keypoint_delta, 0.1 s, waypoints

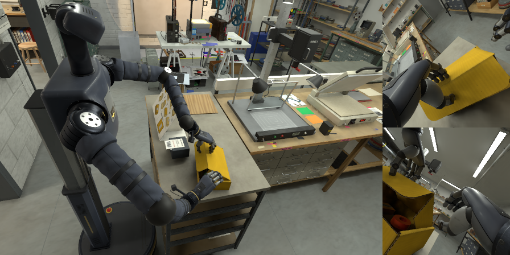R 180 854 652, 66 47 59, 35 -88 32, 35, tips 15 22 124, 21 72 125, 4 73 125, -12 73 122, -27 75 110. L 140 835 823, 5 100 1, -100 5 -6, 43, tips 15 -19 124, 21 -76 125, 4 -78 125, -13 -79 121, -28 -80 109. Base. Camera 1860, 5 63 77, 100 -8 0

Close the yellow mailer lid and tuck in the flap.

R500499493501496501497504498t500500500i500500500m500500500r500500500l500500500 L491506500541501502500496499t501486497i500507499m500504499r500504500l500504500 B500500500
